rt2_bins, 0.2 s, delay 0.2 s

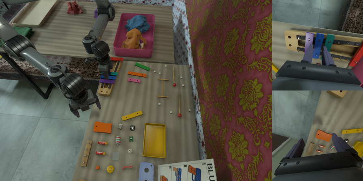R 533 31 945, 0 0 -100, 0 100 0, 94. L 299 191 864, 0 0 -100, -85 53 0, 31. Base. Camera 929 107 1618, -50 22 -84, 41 91 0

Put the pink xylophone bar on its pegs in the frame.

0 128 128 128 128 128 128 0 137 150 130 128 128 125 171 128 128 128
